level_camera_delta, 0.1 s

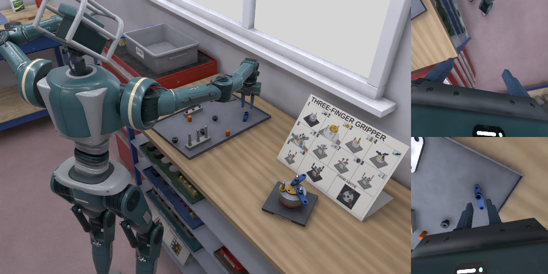R 190 951 1524, -1 100 0, 96 1 -27, 30. L -552 735 1522, 0 100 0, -100 0 -7, 110. Base. Camera 1023, -1 60 80, 100 1 0

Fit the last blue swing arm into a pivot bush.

R500517501501500500500 L500500500 B500500500
